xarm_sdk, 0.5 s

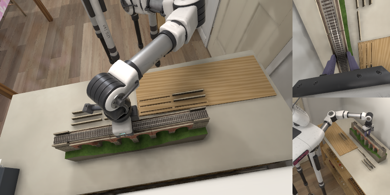R 724 -310 163, 0 -1 -100, -92 40 0, 35. Base. Camera 932 -302 670, -46 16 -87, 52 85 -12
arm.set_servo_cartesian([724.0, -310.2, 162.8, -179.8, -0.2, -113.6])
arm.set_gripper_position(271)
base.move(0.0, 0.0, 0.0)

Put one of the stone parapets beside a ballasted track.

arm.set_servo_cartesian([709.4, -322.7, 190.6, -179.8, -0.2, -113.6])
base.move(0.0, -0.1, 0.0)
